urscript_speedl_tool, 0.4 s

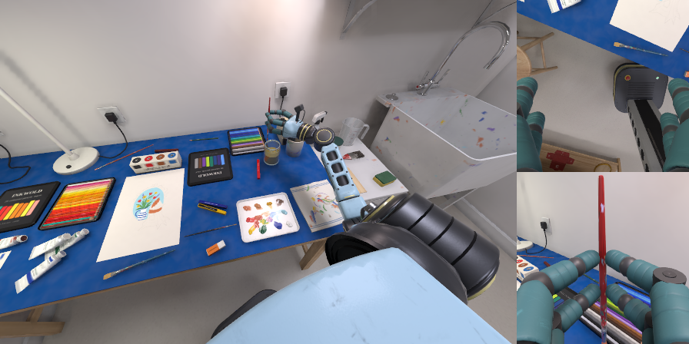R 45 367 597, -79 0 62, 62 0 79, 3, tips 19 -10 131, 19 10 131, -19 10 131, -19 -10 131. L -503 209 78, 0 100 0, 83 0 56, 112, tips 19 66 131, 19 -66 131, -19 -66 131, -19 66 131. Base. Head -34 49. Camera 613, 0 75 66, 100 0 0

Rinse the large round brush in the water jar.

speedl(in_tool([0.004, 0.040, -0.013, -0.06, 0.00, 0.00]), a=5) # right
rq_move(255) # right
set_thumb([0.000, 0.000, 0.000]) # right
set_index([0.000, 0.000, 0.000]) # right
set_middle([0.000, 0.000, 0.000]) # right
set_ring([0.000, 0.000, 0.000]) # right
speedl(in_tool([0.000, 0.001, 0.000, 0.00, 0.00, 0.00]), a=5) # left
rq_move(0) # left
set_thumb([0.000, 0.000, 0.000]) # left
set_index([0.000, 0.000, 0.000]) # left
set_middle([0.000, 0.000, 0.000]) # left
set_ring([0.000, 0.000, 0.000]) # left
set_base([0.000, 0.000, 0.000])
set_head([0.00, 0.00])
